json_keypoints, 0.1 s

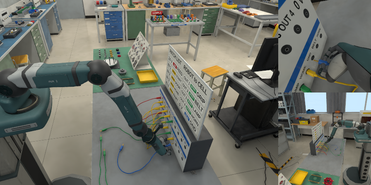R 704 -169 62, 75 38 -54, -1 -81 -59, 1, tips 19 35 106, 22 57 108, 7 45 63. Base. Camera 333 -722 889, 27 77 -58, 95 -32 1
{"arm": {"points": [613.9, -215.1, 127.4, 703.9, -160.8, 68.5, 703.6, -178.1, 56.0], "thumb": [19.2, 34.7, 106.4], "index": [21.6, 56.9, 108.4], "middle": [6.5, 45.2, 62.6]}, "base": [0.0, 0.0, 0.000]}

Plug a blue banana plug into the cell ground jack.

{"arm": {"points": [614.1, -216.8, 127.3, 704.2, -163.2, 68.0, 703.9, -179.4, 56.3], "thumb": [20.2, 39.2, 103.9], "index": [19.4, 51.4, 104.9], "middle": [6.5, 45.2, 62.5]}}
